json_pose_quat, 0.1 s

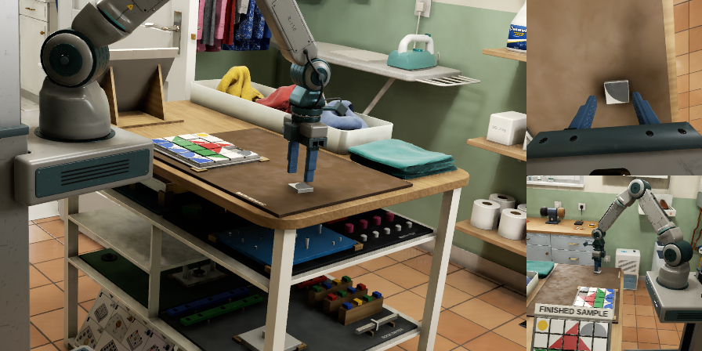R 440 -311 49, 0 0 -100, -30 -96 0, 57. Base. Camera -799 -1266 523, 72 62 -30, 67 -74 8
{"arm": {"position": [0.440, -0.311, 0.049], "rotation": [0.000, -0.989, 0.149, -0.001], "gripper": 0.057}, "base": [0.000, 0.000, 0.000]}

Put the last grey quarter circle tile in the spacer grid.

{"arm": {"position": [0.439, -0.317, 0.038], "rotation": [-0.002, -0.989, 0.150, -0.001]}}
